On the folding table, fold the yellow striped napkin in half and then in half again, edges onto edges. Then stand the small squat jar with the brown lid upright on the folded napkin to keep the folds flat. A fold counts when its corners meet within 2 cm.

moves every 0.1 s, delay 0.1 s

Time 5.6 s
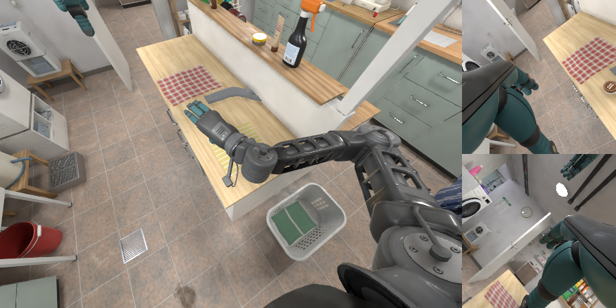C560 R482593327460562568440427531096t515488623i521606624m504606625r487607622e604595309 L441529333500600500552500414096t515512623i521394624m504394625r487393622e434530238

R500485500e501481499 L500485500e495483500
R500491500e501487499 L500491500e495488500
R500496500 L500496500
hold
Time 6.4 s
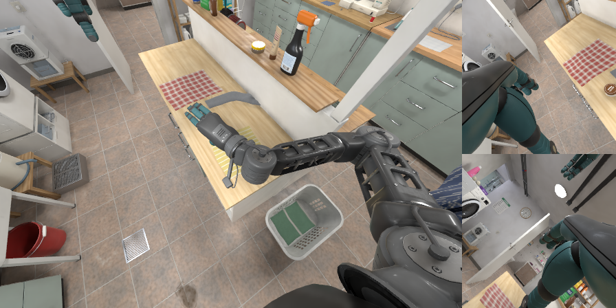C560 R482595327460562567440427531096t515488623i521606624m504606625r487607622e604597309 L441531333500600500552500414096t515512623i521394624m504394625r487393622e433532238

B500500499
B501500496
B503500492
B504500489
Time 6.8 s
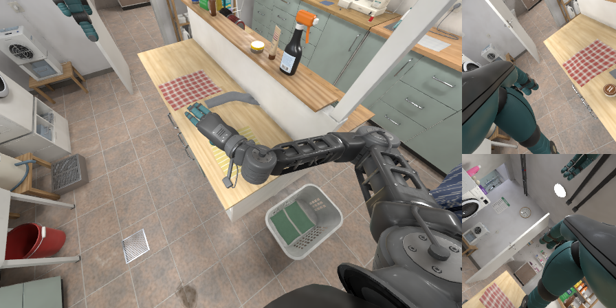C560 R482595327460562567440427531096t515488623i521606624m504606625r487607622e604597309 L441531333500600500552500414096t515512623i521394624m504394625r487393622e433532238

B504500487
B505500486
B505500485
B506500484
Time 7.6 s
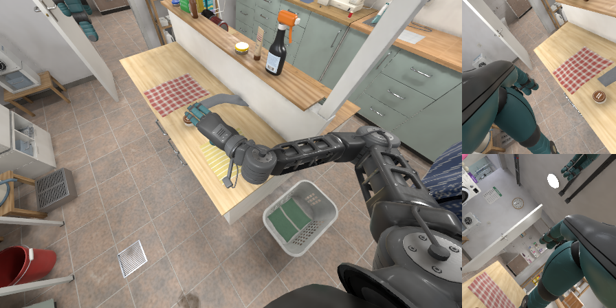C560 R482595327460562567440427531096t515488623i521606624m504606625r487607622e604597309 L441531333500600500552500414096t515512623i521394624m504394625r487393622e433532238

B504500490
B503500493
hold
hold
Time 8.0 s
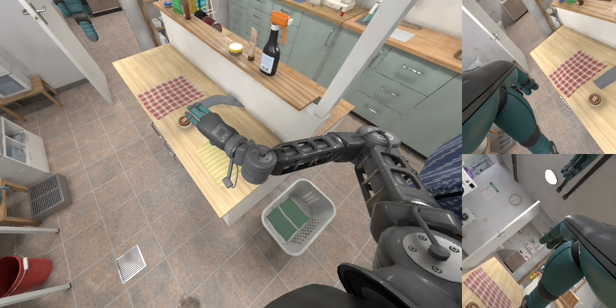C560 R482595327460562567440427531096t515488623i521606624m504606625r487607622e604597309 L441531333500600500552500415096t515512623i521394624m504394625r487393622e433532238

B500500499
hold
B501500498
B501500498
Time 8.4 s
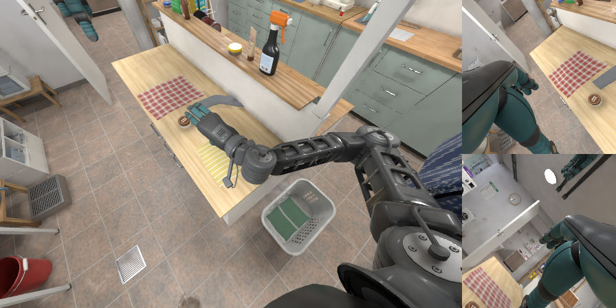C560 R482595327460562567440427531096t515488623i521606624m504606625r487607622e604597309 L441531333500600500552500414096t515512623i521394624m504394625r487393622e433532238

B501500497
B501500496
B501501496
B502501495
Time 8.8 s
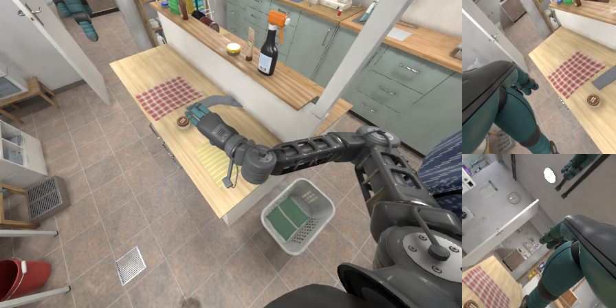C560 R482595327460562568440427531096t515488623i521606624m504606625r487607622e604597309 L441531333500600500552500414096t515512623i521394624m504394625r487393622e433532238

B502500495
B502500494
B502500494
B502500494
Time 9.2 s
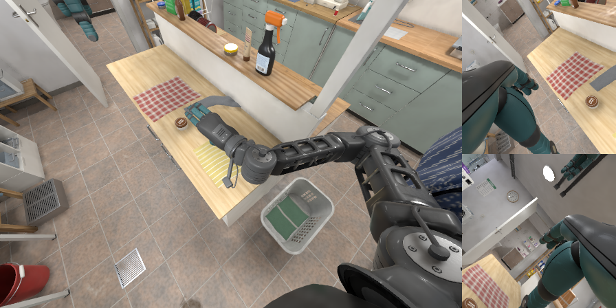C560 R482595327460562567440427531096t515488623i521606624m504606625r487607622e604597309 L441531333500600500552500414096t515512623i521394624m504394625r487393622e433532238

B502501493
B503501492
B503500492
B503500492
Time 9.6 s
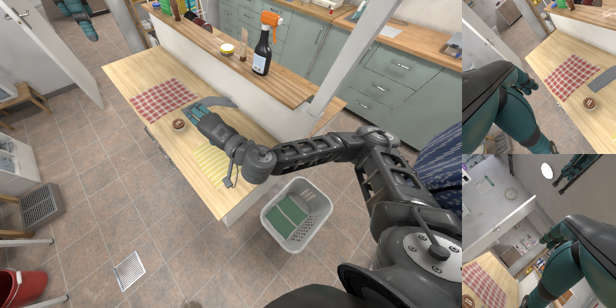C560 R482595327460562568440427531096t515488623i521606624m504606625r487607622e604597309 L441531333500600500552500414096t515512623i521394624m504394625r487393622e433532238

R500500500 B503501492
B503501492
B503500491
B503500491
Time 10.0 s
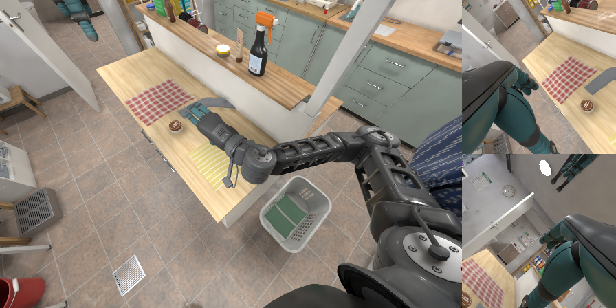C560 R482595327460562567440427531096t515488623i521606624m504606625r487607622e604597309 L441531333500600500552500414096t515512623i521394624m504394625r487393622e433532238

B503501491
B503501491
B503500491
B503500491
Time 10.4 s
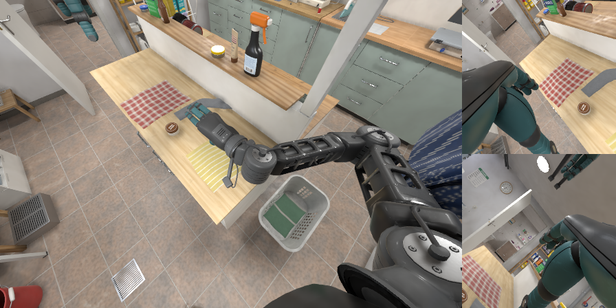C560 R482595327460562567440427531096t515488623i521606624m504606625r487607622e604597309 L441531333500600500552500414096t515512623i521394624m504394625r487393622e433532238

B503501491
B503501491
B503501491
B503501491
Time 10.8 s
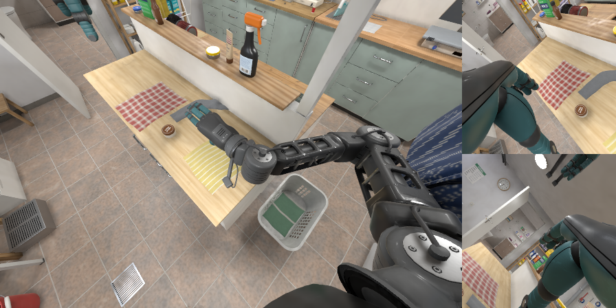C560 R482595327460562568440427531096t515488623i521606624m504606625r487607622e604597309 L441531333500600500552500414096t515512623i521394624m504394625r487393622e433532238

B503501492
B503501492
B503500492
B502500492
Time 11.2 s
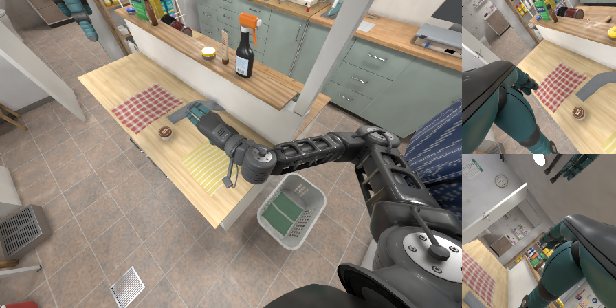C560 R482595327460562567440427531096t515488623i521606624m504606625r487607622e604597309 L441531333500600500552500415096t515512623i521394624m504394625r487393622e433532238

B502501493
B502501493
B502501494
B502501494
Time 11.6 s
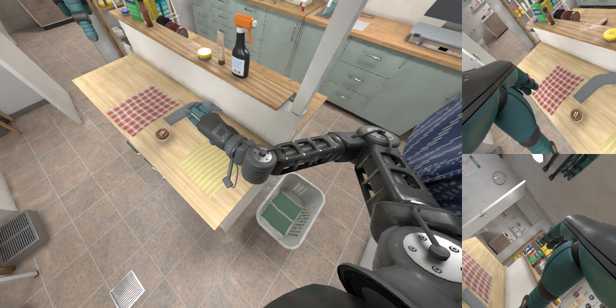C560 R482595327460562568440427531096t515488623i521606624m504606625r487607622e604597309 L441531333500600500552500414096t515512623i521394624m504394625r487393622e433532238

B502500495
B502500495
B501501496
B501501496
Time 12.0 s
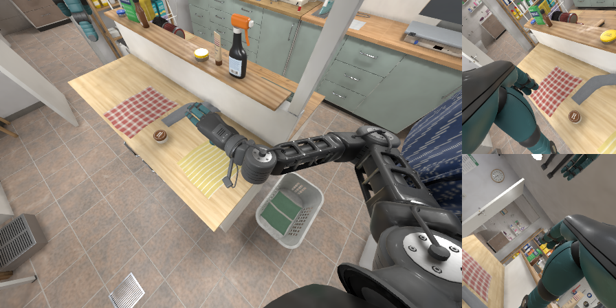C560 R482595327460562567440427531096t515488623i521606624m504606625r487607622e604597309 L441531333500600500552500414096t515512623i521394624m504394625r487393622e433532238

B501500497
B501500497
hold
B501500498
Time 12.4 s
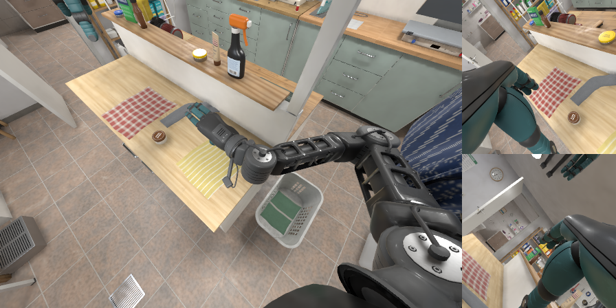C560 R482595327460562567440427531096t515488623i521606624m504606625r487607622e604597309 L441531333500600500552500414096t515512623i521394624m504394625r487393622e433532238

hold
hold
B500500498
B501501496
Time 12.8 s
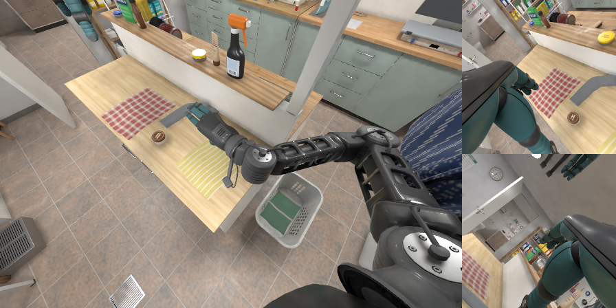C560 R482595327460562567440427531096t515488623i521606624m504606625r487607622e604597309 L441531333500600500552500414096t515512623i521394624m504394625r487393622e433532238

B503501493
B504501490
B504501488
B504502486
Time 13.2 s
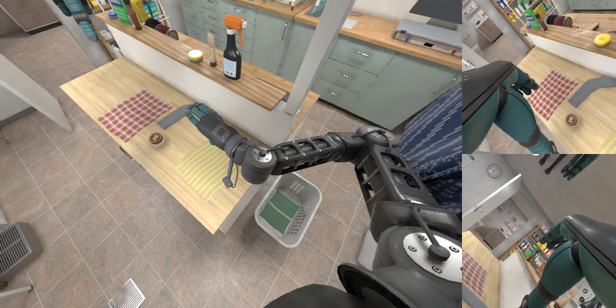C560 R482595327460562567440427531096t515488623i521606624m504606625r487607622e604597309 L441531333500600500552500414096t515512623i521394624m504394625r487393622e433532238

B505502485
B505502484
B505502483
B506502483
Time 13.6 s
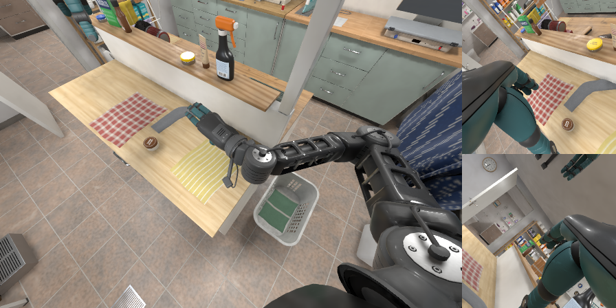C560 R482595327460562567440427531096t515488623i521606624m504606625r487607622e604597309 L441531333500600500552500414096t515512623i521394624m504394625r487393622e433532238

B506502483
B505503484
B505503485
B505502486
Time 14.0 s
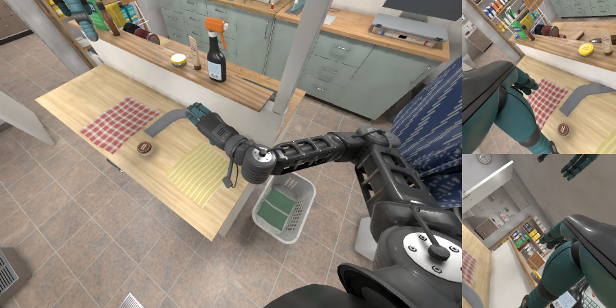C560 R482595327460562567440427531096t515488623i521606624m504606625r487607622e604597309 L441531333500600500552500415096t515512623i521394624m504394625r487393622e433532238

B504501487
B503501490
B502501492
B501501495
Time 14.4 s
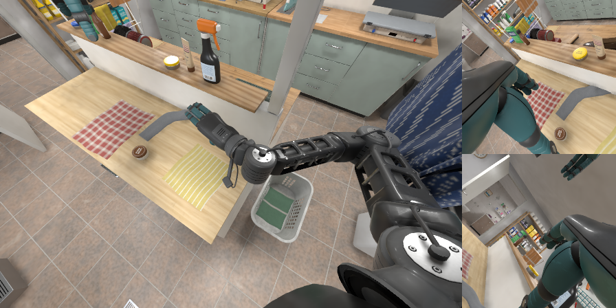C560 R482595327460562567440427531096t515488623i521606624m504606625r487607622e604597309 L441531333500600500552500414096t515512623i521394624m504394625r487393622e433532238

B501501497
hold
B501500497
B501501495
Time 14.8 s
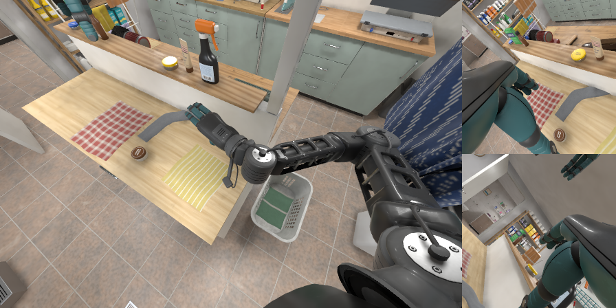C560 R482595327460562567440427531096t515488623i521606624m504606625r487607622e604597309 L441531333500600500552500414096t515512623i521394624m504394625r487393622e433532238

B502502492
B503501490
B504501488
B504503486
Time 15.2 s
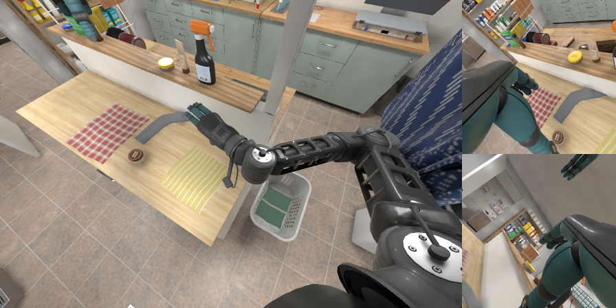C560 R482595327460562568440427531096t515488623i521606624m504606625r487607622e604597309 L441531333500600500552500414096t515512623i521394624m504394625r487393622e433532238

B505503485
B505503484
B505503483
B505503482
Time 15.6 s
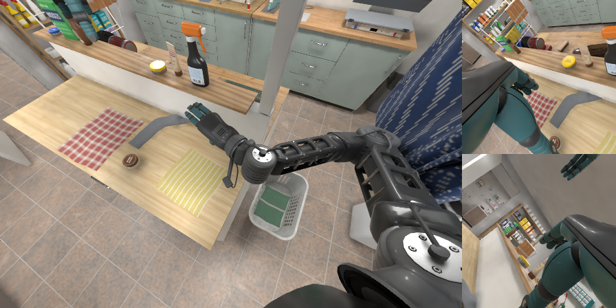C560 R482595327460562567440427531096t515488623i521606624m504606625r487607622e604597309 L441531333500600500552500415096t515512623i521394624m504394625r487393622e433532238

B505503483
B505503484
B505503485
B504503486
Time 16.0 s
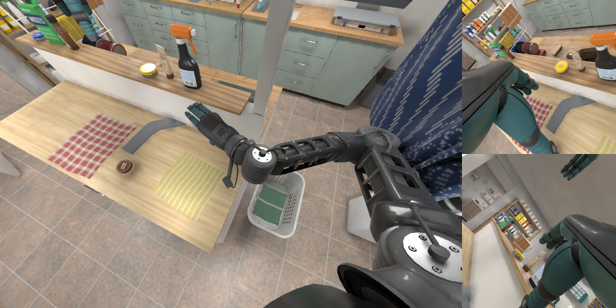C560 R482595327460562567440427531096t515488623i521606624m504606625r487607622e604597309 L441531333500600500552500414096t515512623i521394624m504394625r487393622e433532238

B503502488
B502502490
B502502492
B502501494
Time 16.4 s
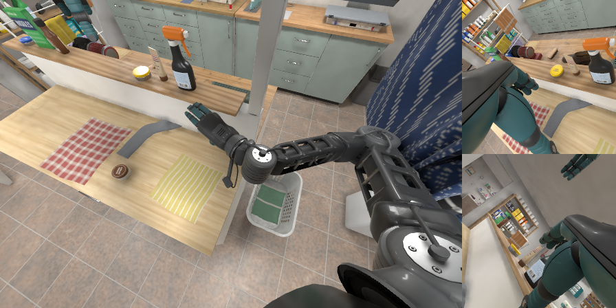C560 R482595327460562567440427531096t515488623i521606624m504606625r487607622e604597309 L441531333500600500552500414096t515512623i521394624m504394625r487393622e433532238

hold
B500500498
B501501495
B503502490
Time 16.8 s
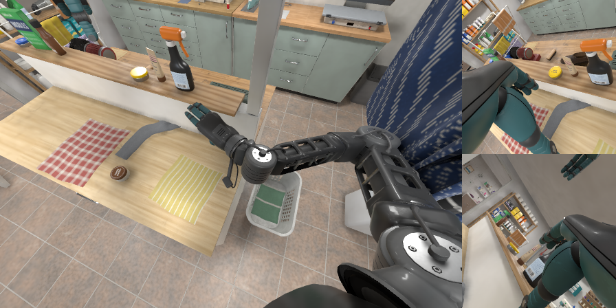C560 R482595327460562567440427531096t515488623i521606624m504606625r487607622e604597309 L441531333500600500552500414096t515512623i521394624m504394625r487393622e433532238

B504503487
B503503487
B503502490
B502501495
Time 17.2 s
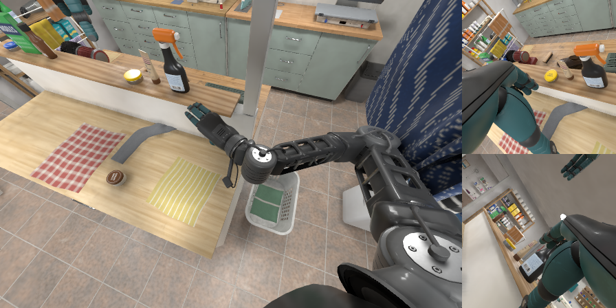C560 R482595327460562567440427531096t515488623i521606624m504606625r487607622e604597309 L441531333500600500552500415096t515512623i521394624m504394625r487393622e433532238

hold
hold
hold
hold
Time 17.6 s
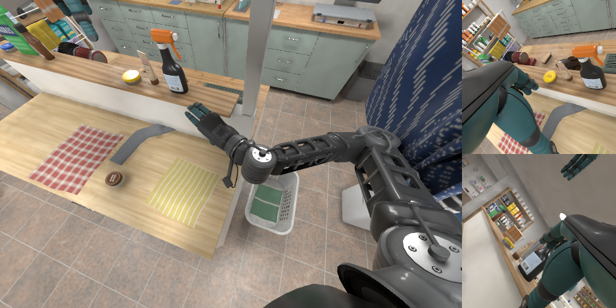C560 R482595327460562568440427531096t515488623i521606624m504606625r487607622e604597309 L441531333500600500552500414096t515512623i521394624m504394625r487393622e433532238

hold
Li499500500m500504500
Li498500500m500524497r500516501
Li496500500m501551480r500543492
Li495500500m502555456r502562465
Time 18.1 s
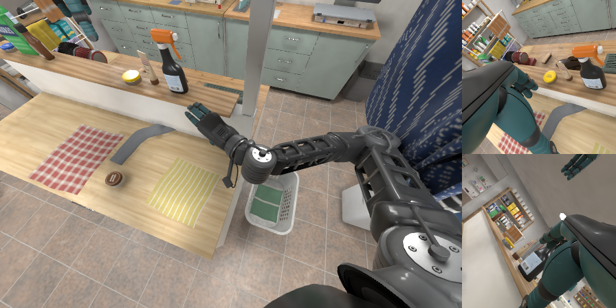C560 R482595327460562568440427531096t515488623i521606624m504606625r487607622e604597309 L441531333500600500552500414089t515512623i519394624m504421621r487413622e433532238

Lm502534457r503548448
Lm501512473
Lr501504480
Lm500501495r500501493
